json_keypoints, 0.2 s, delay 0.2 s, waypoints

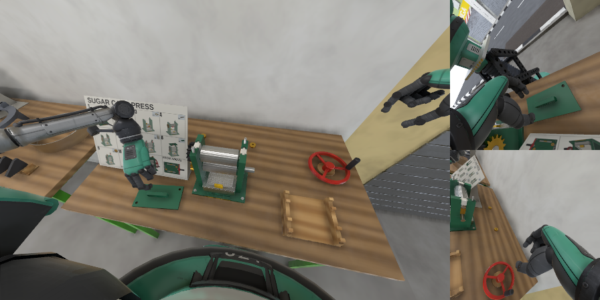R 458 -345 345, 11 20 -97, 71 67 21, 21, tips 15 22 125, 15 73 126, 6 44 74, -10 40 66, -22 39 59. L 298 317 122, 4 -16 -99, 95 31 -1, 44, tips 15 -17 125, 24 -77 125, 6 -76 126, -10 -40 66, -21 -39 59. Base. Head 10 48. Camera 95 14 572, 63 12 -77, 17 -98 -1
{"right": {"points": [444.9, -368.8, 462.0, 442.8, -358.9, 340.6, 472.4, -331.2, 349.5], "thumb": [14.7, 21.6, 124.6], "index": [15.3, 72.7, 125.7], "middle": [6.3, 43.5, 73.9], "ring": [-9.6, 40.1, 65.8], "little": [-21.6, 39.5, 59.3]}, "left": {"points": [293.1, 336.3, 240.0, 328.4, 327.3, 121.3, 267.6, 307.5, 122.0], "thumb": [14.9, -17.4, 124.5], "index": [23.8, -76.5, 125.4], "middle": [6.1, -76.1, 125.5], "ring": [-10.4, -40.3, 65.9], "little": [-21.3, -39.1, 59.2]}, "base": [0.0, 0.0, 0.000], "head": [0.174, 0.839]}

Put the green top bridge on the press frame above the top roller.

{"right": {"points": [444.6, -368.2, 462.2, 442.6, -358.3, 340.8, 472.3, -330.5, 349.7], "thumb": [14.6, 21.6, 124.6], "index": [15.3, 72.9, 125.7], "middle": [6.3, 43.5, 74.0], "ring": [-9.7, 40.1, 66.2], "little": [-20.9, 39.6, 58.8]}, "left": {"points": [279.7, 332.4, 203.1, 313.6, 314.3, 85.0, 250.1, 307.7, 85.0], "thumb": [14.9, -17.5, 124.5], "index": [23.8, -76.4, 125.5], "middle": [6.1, -76.7, 125.6], "ring": [-9.5, -40.6, 66.2], "little": [-21.0, -39.1, 58.9]}, "base": [-0.1, 0.4, 0.000]}
